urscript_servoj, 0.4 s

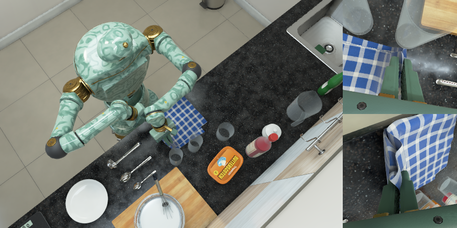R joints 130 44 -93 135 -108 68 -102, 434 -45 94, 31 50 -81, -8 86 50, 4. L joints 118 3 -82 82 112 -116 -64, 590 -50 111, 47 -2 -88, -1 -100 1, 6. Torso joints 189. Camera 807 -209 1280, -26 21 -94, 64 77 -1
servoj([2.2646, 0.7672, -1.6255, 2.3483, -1.8831, 1.1831, -1.7851]) # right
rq_move(247) # right
servoj([2.0617, 0.0503, -1.4235, 1.4383, 1.9579, -2.0192, -1.1205]) # left
rq_move(242) # left
set_torso([0.189])

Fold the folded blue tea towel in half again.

servoj([2.3745, 0.5771, -1.5188, 2.1479, -1.7134, 1.2516, -1.8133]) # right
rq_move(254) # right
servoj([2.1928, 0.2026, -1.3707, 1.4752, 2.1540, -2.1239, -1.1693]) # left
rq_move(238) # left
